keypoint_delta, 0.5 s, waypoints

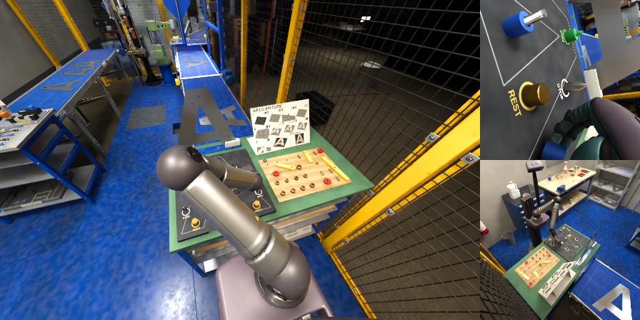R 53 708 530, 39 86 33, -63 -1 78, 17, tips 14 31 124, 23 63 125, 6 63 125, -10 43 56, -22 42 51. Base. Camera 758, 0 72 69, 100 0 0

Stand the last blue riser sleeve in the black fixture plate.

R471528483545446542565447521t502517495i499491497m500492497r500500500l500500500 B500500500
